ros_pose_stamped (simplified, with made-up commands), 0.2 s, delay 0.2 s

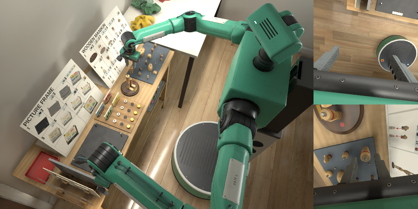R 693 -129 87, -1 1 -100, 100 -5 -1, 36. L 436 564 366, 0 0 -100, 0 -100 0, 110. Base. Camera 245 717 1252, 15 -48 -86, -93 -36 4
right_pose: {position: {x: 0.6930, y: -0.1286, z: 0.0873}, orientation: {x: -0.726, y: -0.688, z: -0.001, w: 0.005}}
right_gripper: {position: 0.0361}
left_pose: {position: {x: 0.4361, y: 0.5641, z: 0.3656}, orientation: {x: 1.000, y: 0.000, z: -0.001, w: 0.001}}
left_gripper: {position: 0.1100}
base: {forward: 0.0000, left: 0.0000, turn_left: 0.000}

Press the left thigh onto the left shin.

right_pose: {position: {x: 0.6924, y: -0.1282, z: 0.0527}, orientation: {x: -0.725, y: -0.688, z: -0.004, w: 0.001}}
left_pose: {position: {x: 0.4363, y: 0.5639, z: 0.3656}, orientation: {x: 1.000, y: 0.000, z: -0.001, w: 0.001}}
base: {forward: -0.0001, left: 0.0002, turn_left: 0.000}
